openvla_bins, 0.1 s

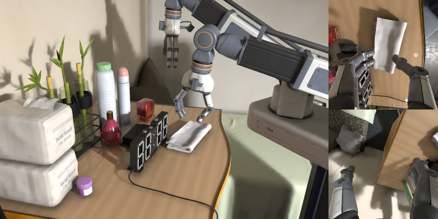R 15 -198 1143, -10 89 45, 18 46 -87, 126, tips 0 -75 146, 12 74 147, -12 74 147. L 84 18 930, -14 88 46, 91 30 -30, 38, tips 0 28 146, 12 -27 147, -12 -27 147. Camera 476, 1 -91 -41

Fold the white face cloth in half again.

128 128 128 128 128 128 255 128 128 128 128 128 128 128 128 128 127 128 124 128 144 133 80 128 128 128 128 128 128 128 128 128
